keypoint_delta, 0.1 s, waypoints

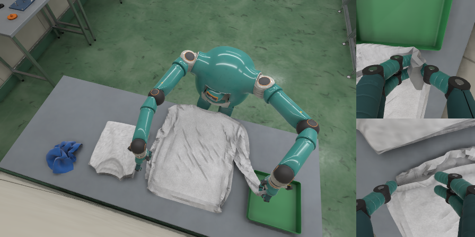R -183 1110 310, -2 100 -5, 46 5 89, 55, tips 0 -37 145, 12 36 147, -12 36 147. L 420 1019 136, 0 99 -17, -21 -17 -96, 0, tips 0 8 144, 12 -7 145, -12 -10 146. Base. Camera 1218, 1 88 47, 100 -1 0

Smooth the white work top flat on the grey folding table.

R500501500502500504498499496t500500500i500501500m500500500 L501498500501500500501500500t500491495i500508497m500509497 B500500500
